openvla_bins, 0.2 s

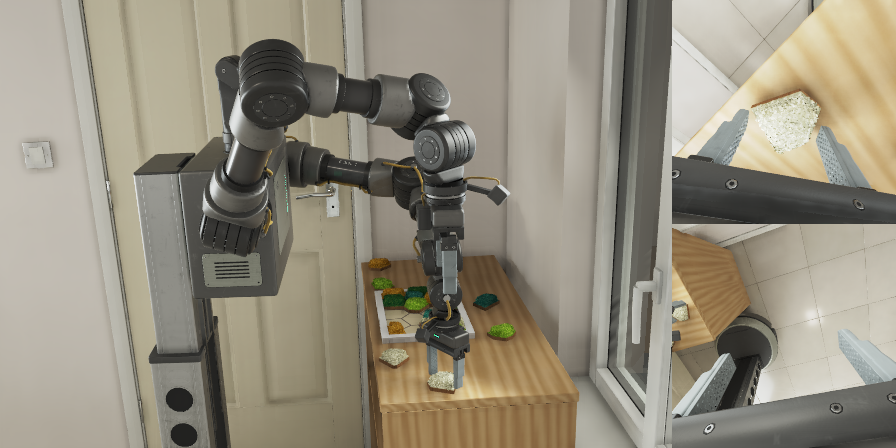R 179 78 1263, 5 95 30, -4 30 -95, 110. L 247 343 1761, 5 95 30, -57 -22 79, 73. Base. Camera 895, -5 -95 -30

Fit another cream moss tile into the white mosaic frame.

128 128 128 128 128 128 255 128 128 128 128 128 128 107 128 128 128
